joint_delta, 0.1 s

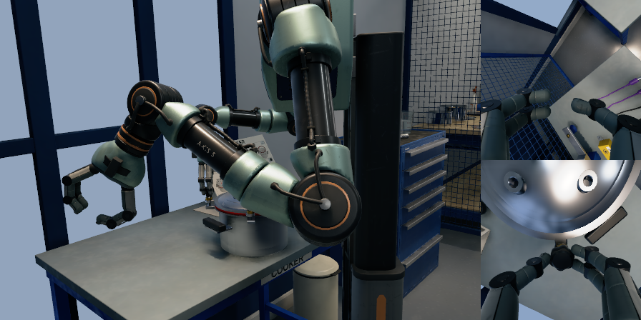R joints -18 40 125 39 -99 -66, 322 -345 193, 0 0 -100, 3 100 0, 27, tips 0 -22 145, 12 22 147, -12 22 146. L joints -12 28 141 19 -90 21, 438 281 319, 58 0 -81, -81 0 -58, 25, tips 0 22 130, 12 -20 131, -12 -20 130. Torso joints 943. Base. Camera 116 968 556, 7 -98 -20, -100 -7 -4

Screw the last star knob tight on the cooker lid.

R494505504502508789485t500510497i500492497m500492498 L499502500501501502500t500501500i500500500m500500500 B500500500
